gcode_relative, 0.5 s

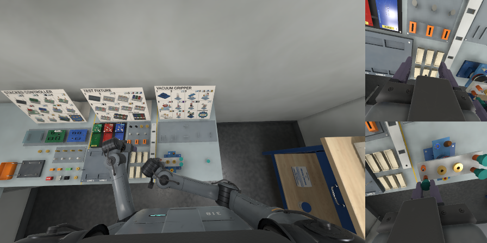R 190 143 175, 0 0 -100, 0 -100 0, 21. L 299 349 155, 0 0 -100, 0 -100 0, 71. Base. Camera 212 -2 980, 31 -1 -95, -3 -100 0

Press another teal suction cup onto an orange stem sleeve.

T1 G91 G1 X-0.1 Y0.7 Z-3.8 A0.0 B0.0 C0.0 S11.6
